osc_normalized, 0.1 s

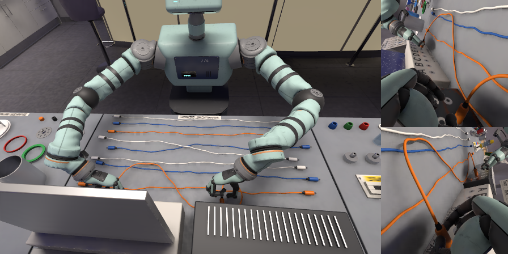R 654 -248 38, 38 2 -92, -6 100 -1, 3, tips 15 27 90, 16 48 91, 6 38 52. L 646 102 68, 43 -1 -90, 0 100 -1, 14, tips 14 -21 90, 14 -58 92, 5 -37 62. Base. Camera 857 60 634, -65 -10 -75, -8 99 -6

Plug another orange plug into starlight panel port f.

[0.004, -0.002, 0.000, 0.000, 0.000, 0.000, 1.00, 0.000, 0.000, 0.000, 0.000, 0.000, 0.000, 0.000, 0.000, 0.000, 0.000, 0.000, 0.000, 0.000, 0.000, 0.000, 0.65, 0.000, 0.000, 0.000, 0.000, 0.000, 0.000, 0.000, 0.000, 0.000, 0.000, 0.000, 0.000]
